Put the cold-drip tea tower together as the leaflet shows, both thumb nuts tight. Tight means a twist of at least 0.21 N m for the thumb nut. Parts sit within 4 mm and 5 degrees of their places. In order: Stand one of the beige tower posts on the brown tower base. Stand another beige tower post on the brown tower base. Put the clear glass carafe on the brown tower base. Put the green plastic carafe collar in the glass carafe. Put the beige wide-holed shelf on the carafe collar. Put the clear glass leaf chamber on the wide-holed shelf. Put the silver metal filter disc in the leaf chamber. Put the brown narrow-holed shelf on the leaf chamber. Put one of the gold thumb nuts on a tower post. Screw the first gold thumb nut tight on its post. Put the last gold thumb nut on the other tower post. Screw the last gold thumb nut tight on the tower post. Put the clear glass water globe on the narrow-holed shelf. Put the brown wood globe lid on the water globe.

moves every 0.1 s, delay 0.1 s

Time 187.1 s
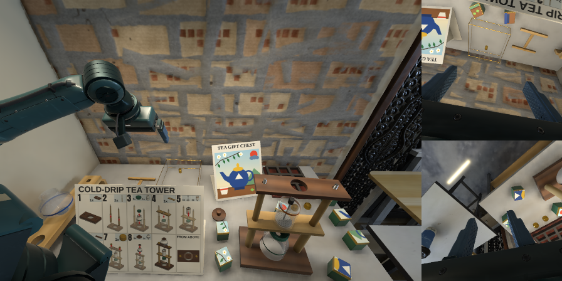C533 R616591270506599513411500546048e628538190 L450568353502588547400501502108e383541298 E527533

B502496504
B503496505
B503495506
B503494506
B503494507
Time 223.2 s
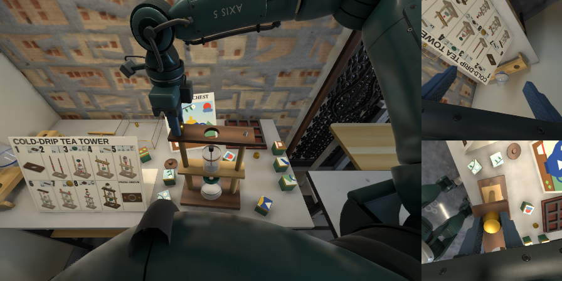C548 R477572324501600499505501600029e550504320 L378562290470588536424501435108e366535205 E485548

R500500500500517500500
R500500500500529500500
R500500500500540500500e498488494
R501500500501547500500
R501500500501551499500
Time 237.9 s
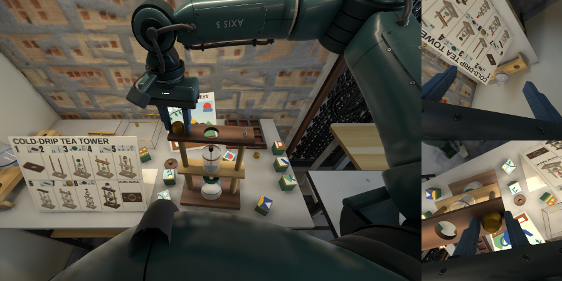C548 R477572324501600500400501504040e552513324 L378562290470588536424501435108e366535205 E485548

R500500500499445500500
R500500500500446500500
R500500500500448500500
R500501500500451500500
R500500500500460500500
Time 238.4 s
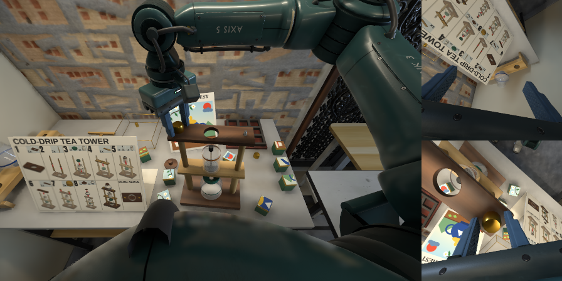C548 R477572324501600500444501417039e552518326 L378562290470588536424501435108e366535205 E485548

R500500500500471500500
R500500500500484500500
hold
hold
R500500500500500500494
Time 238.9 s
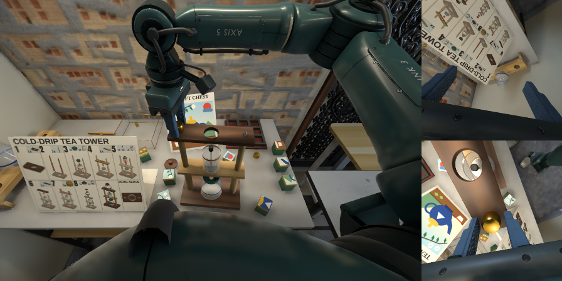C548 R477572324501600500478500402039e552521326 L378562290470588536424501435108e366535205 E485548

hold
hold
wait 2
R500500500500500500494
R500500500500500500494e500496499
R500500500500500500494
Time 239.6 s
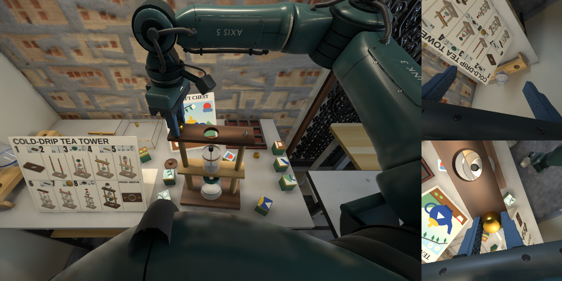C548 R477572324501600500478500402028e552521326 L378562290470588536424501435108e366535205 E485548

hold
hold
R500500500500501500494
R500500500500506500500
R500500500500512500500
R500500500500519500500
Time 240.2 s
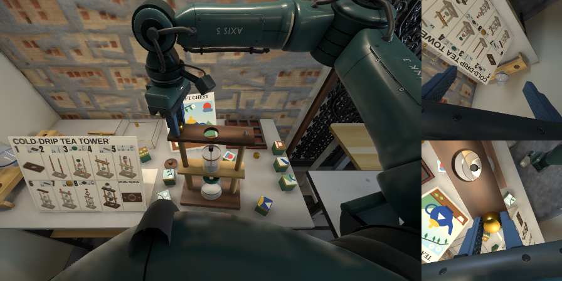C548 R477572324501600500474500403028e552519326 L378562290470588536424501435108e366535205 E485548

R500500500500525500500
R500500500500534500500
R500500500500542500500
R500500500500546500500e500491498
R500500500500546500500
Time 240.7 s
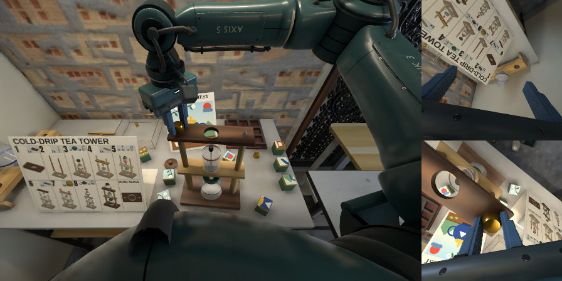C548 R477572324501600500433500426028e552518326 L378562290470588536424501435108e366535205 E485548

R500500500500538499500
R500500500500528499500
R500500501500516500500
hold
R500500500
